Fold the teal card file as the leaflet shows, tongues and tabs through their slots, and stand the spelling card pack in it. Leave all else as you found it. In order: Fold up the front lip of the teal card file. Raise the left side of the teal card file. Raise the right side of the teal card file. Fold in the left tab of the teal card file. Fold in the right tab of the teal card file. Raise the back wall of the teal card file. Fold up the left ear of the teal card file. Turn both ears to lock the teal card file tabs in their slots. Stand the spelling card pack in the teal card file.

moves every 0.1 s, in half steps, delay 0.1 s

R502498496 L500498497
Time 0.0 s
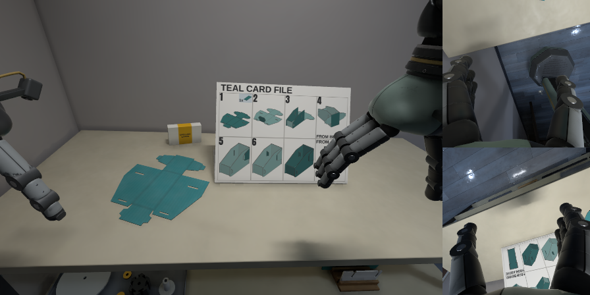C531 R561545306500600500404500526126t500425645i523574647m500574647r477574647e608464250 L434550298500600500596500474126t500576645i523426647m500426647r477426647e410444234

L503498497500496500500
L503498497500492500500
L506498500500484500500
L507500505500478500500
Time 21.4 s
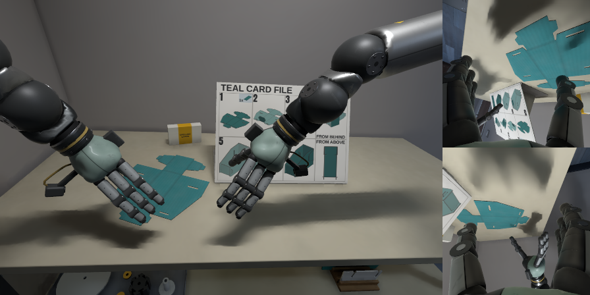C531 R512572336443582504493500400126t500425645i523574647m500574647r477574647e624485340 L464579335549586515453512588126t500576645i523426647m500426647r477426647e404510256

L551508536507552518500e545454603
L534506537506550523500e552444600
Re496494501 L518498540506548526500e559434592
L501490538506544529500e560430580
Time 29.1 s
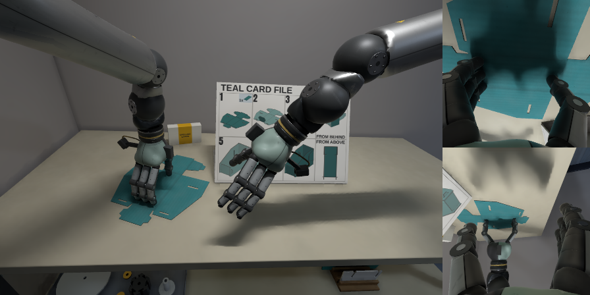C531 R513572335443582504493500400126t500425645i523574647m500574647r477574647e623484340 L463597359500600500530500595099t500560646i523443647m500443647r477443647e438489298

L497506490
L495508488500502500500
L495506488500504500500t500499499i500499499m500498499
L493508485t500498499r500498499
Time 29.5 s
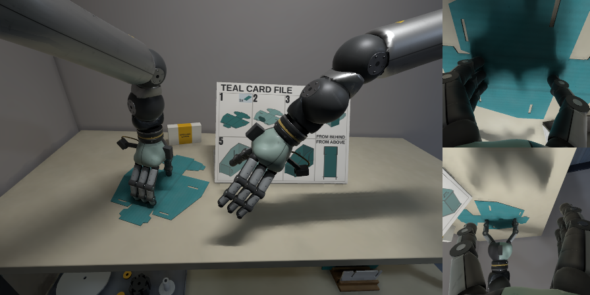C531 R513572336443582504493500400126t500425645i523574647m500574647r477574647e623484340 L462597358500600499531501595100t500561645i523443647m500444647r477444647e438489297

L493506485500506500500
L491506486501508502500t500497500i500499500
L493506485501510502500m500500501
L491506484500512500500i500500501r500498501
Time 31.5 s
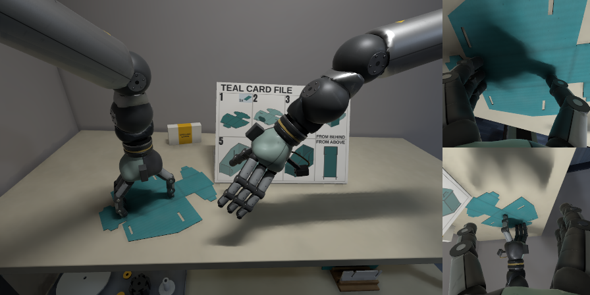C531 R513572335443582504493500400126t500425645i523574647m500574647r477574647e623484340 L460597344499600501593501536099t500558645i523442647m500441647r477442646e430481291

L507508486498532501500t500498500
L510508487498528501500m500501500
L510506487498528501500t500499500
L511506488498526501500i500501500m500502500
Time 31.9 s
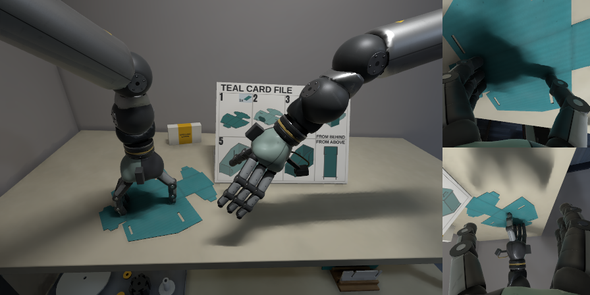C531 R513572335443582504493500400126t500425645i523574647m500574647r477574647e623484340 L461597342500600500599500515099t500558645i523442647m500441647r477442646e431479291

L511506491498522501500
L511506491498520501500t500501500m500502500r500501501
L510508494498518501500i500502500
L512506495500516500500
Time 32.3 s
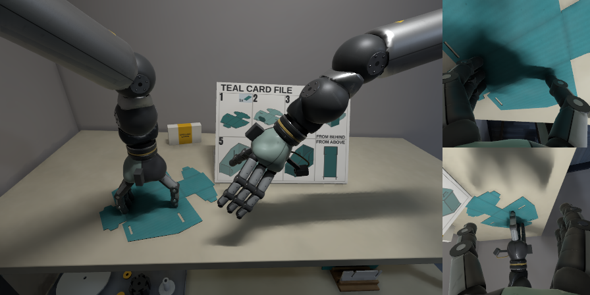C531 R513572335443582504493500400126t500425645i523574647m500574647r477574647e623484340 L463597341500600500600500501097t500557645i523442647m500443646r477441647e432478292

L512506495500512500500
L512506495500510500500t500502500m500500501r500503500
L510506497500508500500m500499500r500504500
L510506497500506500500i500500501
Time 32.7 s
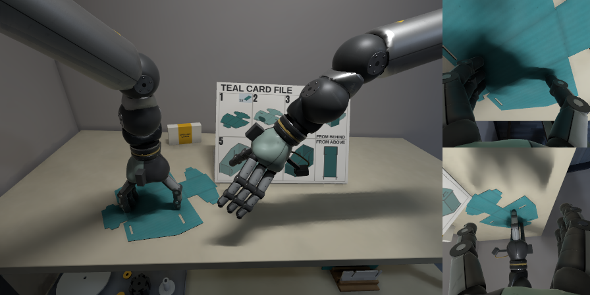C531 R513572336443582504493500400126t500425645i523574647m500574647r477574647e623484340 L465597341500600500600500495098t500558645i523443646m500442647r477441647e433478292

L507506496500506500500i500499500m500501500r500503501
L507506496t500502500
Lt500503500i500501500
L505508496500502500500
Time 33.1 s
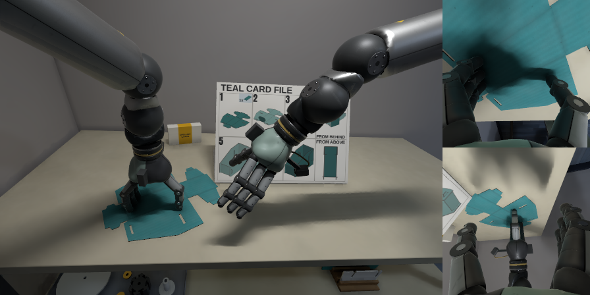C531 R513572335443582504493500400126t500425645i523574647m500574647r477574647e623484340 L466597341499600500600501492099t500559645i523442647m500442647r477441647e434478293

L503506497
Lr500504500
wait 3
Lr500503501
L502506496
L500506494500502500500i500501500
L499506493500504500500
L498504491500504500500
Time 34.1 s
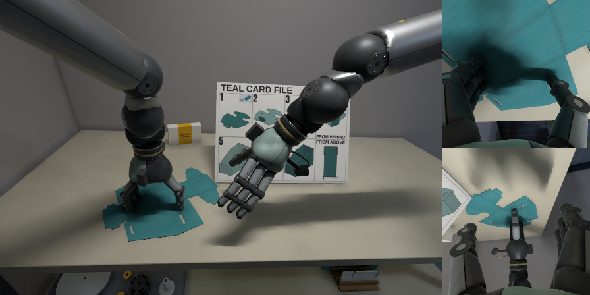C531 R513572336443582504493500400126t500425645i523574647m500574647r477574647e623484340 L466597341499600500600501491100t500560645i523442647m500442647r477443647e434477293

L497504490500506500500r500502501
L494506487500506500500
L493506485500508500500
L491506484500508500500t500499500
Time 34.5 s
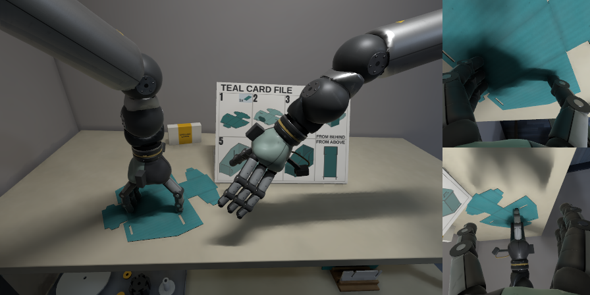C531 R513572336443582504493500400126t500425645i523574647m500574647r477574647e623484340 L466597340499600500599501487101t500561645i523443647m500442647r477445647e433477292

L491506484499510498500t500498500r500499500
L489506483499512498500
L489506483502514499500t500498500r500498500
L490506482502514499500t500498500r500497500
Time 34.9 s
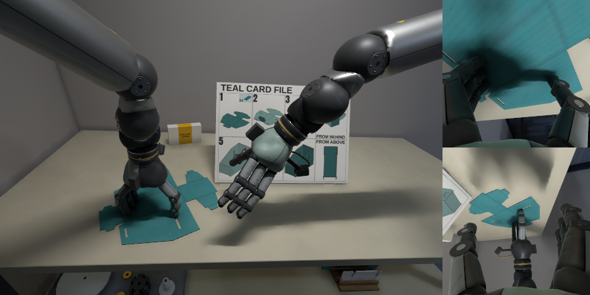C531 R513572336443582504493500400126t500425645i523574647m500574647r477574647e623484340 L464597337499600501597501478100t500560645i523443647m500442647r477446647e431476290

L488506479499514498500
L488506479499514498500t500498501r500496500
L489506481500516500500r500496500
L490506485500516500500r500496500
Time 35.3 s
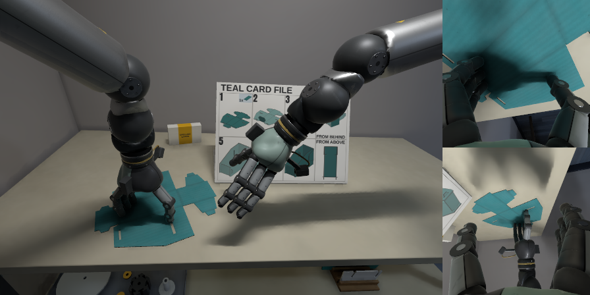C531 R513572336443582504493500400126t500425645i523574647m500574647r477574647e623484340 L462597334499600501595501469099t500559645i523443647m500442647r477444647e430475289

L491506486500516500500
L494506487500516500500
L494506487500516500500t500498500
L494506490500516500500
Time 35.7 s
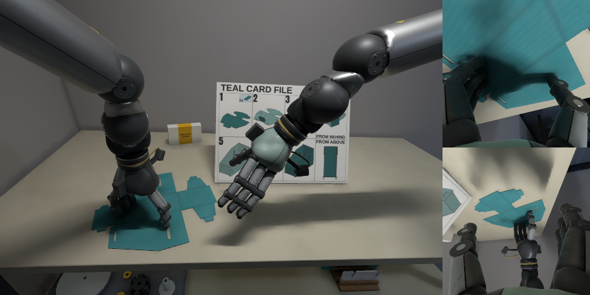C531 R513572336443582504493500400126t500425645i523574647m500574647r477574647e623484340 L461597332500600501590501457099t500559645i523443647m500442647r477442647e428474287

L494506490500514500500
L494506492500512500500
L494506492500510500500
L495506494500510500500
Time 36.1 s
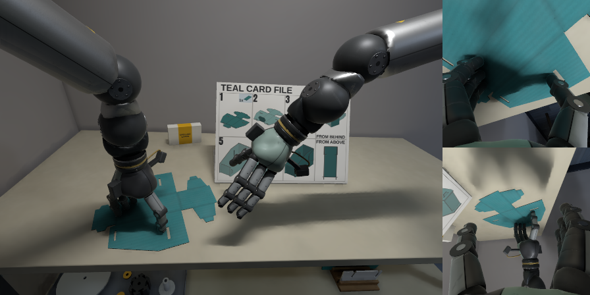C531 R513572335443582504493500400126t500425645i523574647m500574647r477574647e623484340 L460597331500600501586501449099t500559645i523443647m500442647r477443647e428473287

L495506494500508500500
hold
L496504495500504500500t500499500
hold
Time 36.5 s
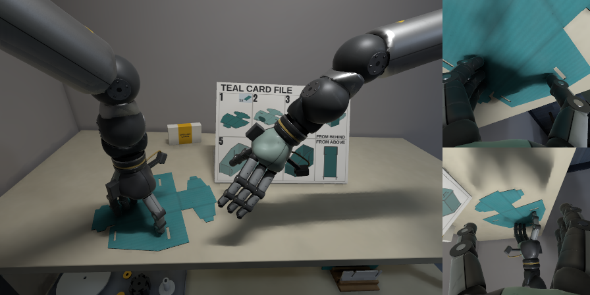C531 R513572336443582504493500400126t500425645i523574647m500574647r477574647e623484340 L460597331499600501584501446099t500559645i523443647m500442647r477443647e428473287

Lr500497499
hold
Lt500500501
R499500498t500502500i500498500m500498500r500498500 L497502497r500501500
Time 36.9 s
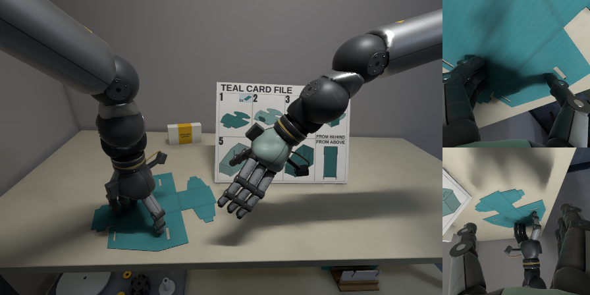C531 R513572336443582504493500400126t500425645i523574647m500574647r477574647e623484340 L460597331500600501584501446099t500559645i523443647m500442647r477440646e428473286

R493500501500498500500t500505500i500495500m500495500r500495500 L495498497
R487502503500496500500 L491490495r500502501e487508490
R480504507500492500500t500504500i500496500m500496500r500496500 L486476496e476508481
R474504509500490500500t500503500i500496500m500496500r500496500 L482470497500498500500t500500499e474508478
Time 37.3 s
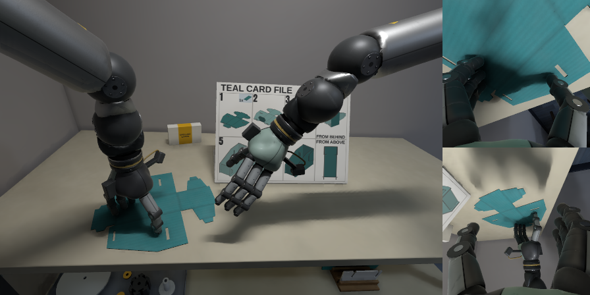C531 R510573337443582502496500400121t500430645i523568647m500568647r477568647e621485341 L458595330500600501584501446099t500559646i523443647m500443647r477442647e425473284

R469504510500488500500t500503500i500496500m500496500r500496500 L480476498500492500500r500501500
R468508511500488500500t500503500i500496500m500496500r500496500 L482486497500486500500e485510489
R466510513500488500500t500503500i500496500m500496500r500496500 L483492501500482500500
R466510513501488502500t500503499i500496499m500496499r500496499 L480498501500478500500e485522492
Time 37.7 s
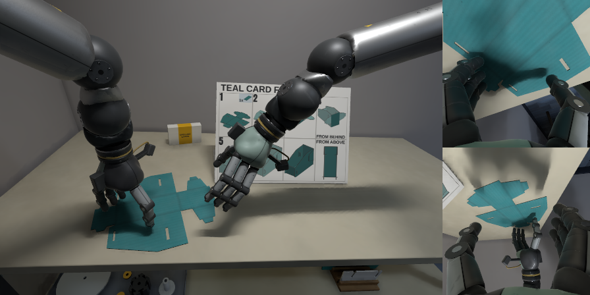C531 R503575339443582497505499400111t500434646i523563647m500563647r477563647e613485343 L454591330500600501589500454098t500559645i523443647m500443647r477443647e420474280

R466508513501488502500t500503499i500496499m500496499r500496499 L480498501500478500500e483528489
R466510513500488500500t500503500i500496500m500496500r500496500 L480498498500478500500
R466510510500488500500t500504500i500495500m500495500r500495500 L483498499500478500500
R468508511500488500500t500504500i500494500m500494500r500494500 L483496499500478500500
